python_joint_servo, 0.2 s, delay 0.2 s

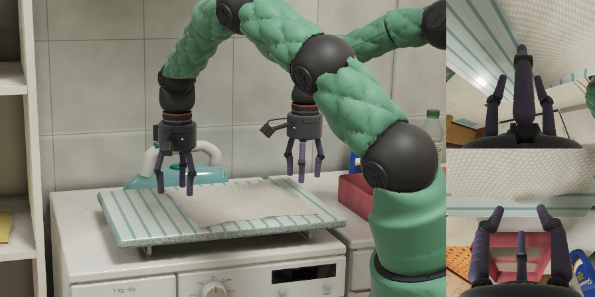R joints -25 58 9 60 -20 63 94, 617 95 116, 0 0 -100, 84 53 0, 61. L joints 19 35 7 78 -23 56 -6, 583 405 117, 0 0 -100, 1 -100 0, 62. Torso joints 245. Camera -949 758 592, 93 -28 -24, -28 -96 1
right.servo_j([-0.445, 1.013, 0.153, 1.050, -0.357, 1.102, 1.641])
right.gripper.move(0.061)
left.servo_j([0.332, 0.604, 0.126, 1.354, -0.401, 0.972, -0.110])
left.gripper.move(0.062)
torso.move(0.245)

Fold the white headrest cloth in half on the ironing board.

right.servo_j([-0.441, 1.029, 0.159, 1.043, -0.360, 1.090, 1.657])
left.servo_j([0.339, 0.613, 0.135, 1.356, -0.405, 0.953, -0.099])
